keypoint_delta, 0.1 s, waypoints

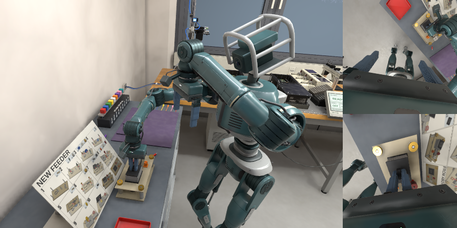R -135 700 750, -1 100 -1, -99 0 14, 11. L 61 348 633, 0 100 0, -42 0 91, 110. Base. Camera 824, 3 48 88, 100 -5 0

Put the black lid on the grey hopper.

R501504497492500503512500501 L499501500 B500500500
